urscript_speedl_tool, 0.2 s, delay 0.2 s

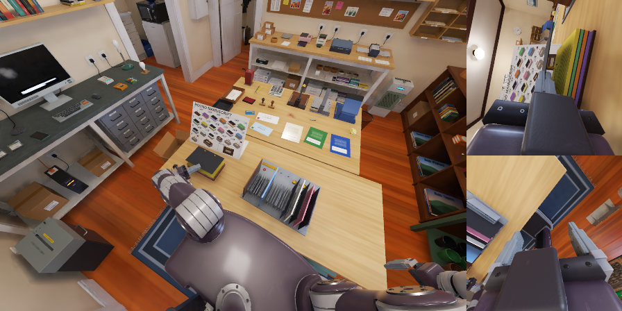R 522 607 -37, 1 100 0, 39 0 -92, 94. L -218 834 524, 88 -1 48, 2 100 -2, 1. Base. Head 33 54. Camera 914, 0 81 59, 100 0 0

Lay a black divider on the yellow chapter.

speedl(in_tool([0.000, 0.000, 0.000, 0.00, 0.00, 0.00]), a=5) # right
rq_move(0) # right
speedl(in_tool([-0.004, 0.035, 0.002, -0.18, 0.00, -0.09]), a=5) # left
rq_move(254) # left
set_base([0.000, 0.000, 0.00])
set_head([0.00, 0.00])
